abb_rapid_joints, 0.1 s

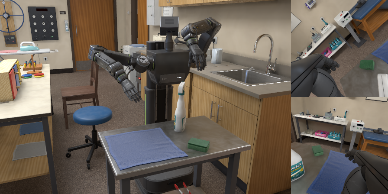R joints 45 112 -51 125 117 -31 25, 412 -355 997, 8 54 -84, 99 -12 2, 81, tips 12 -31 89, 18 110 89, 3 111 90, -11 111 88, -26 105 70. L joints 145 2 -118 82 113 -67 72, 508 -72 1162, 0 0 -100, -100 0 0, 81, tips 13 10 103, 18 -89 104, 3 -90 105, -11 -90 102, -24 -88 86. Torso joints 652. Camera 1620 -768 1420, -89 33 -32, 35 94 0
T_ROB_R: MoveAbsJ [44.9,112.1,-50.6,124.8,116.9,-31.2,25.1], vmax, fine, tool0;
T_ROB_R: g_MoveTo 80.6;
T_ROB_R: Set_thumb [12.3,-31.5,89.0];
T_ROB_R: Set_index [17.7,109.7,89.5];
T_ROB_R: Set_middle [3.2,111.1,90.3];
T_ROB_R: Set_ring [-10.7,110.6,87.8];
T_ROB_R: Set_little [-26.1,105.4,69.6];
T_ROB_L: MoveAbsJ [144.6,1.6,-117.5,82.3,112.9,-67.1,71.6], vmax, fine, tool0;
T_ROB_L: g_MoveTo 80.6;
T_ROB_L: Set_thumb [12.6,10.3,103.3];
T_ROB_L: Set_index [17.7,-89.0,104.3];
T_ROB_L: Set_middle [3.3,-89.5,105.2];
T_ROB_L: Set_ring [-10.5,-90.1,102.1];
T_ROB_L: Set_little [-23.6,-87.9,85.7];
Set_torso [651.6];

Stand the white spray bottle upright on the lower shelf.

T_ROB_R: MoveAbsJ [45.6,108.9,-59.4,126.8,119.6,-16.7,26.1], vmax, fine, tool0;
T_ROB_R: Set_thumb [12.4,-31.6,88.8];
T_ROB_R: Set_index [17.7,109.7,89.8];
T_ROB_R: Set_ring [-10.6,110.6,87.8];
T_ROB_R: Set_little [-26.3,105.5,69.2];
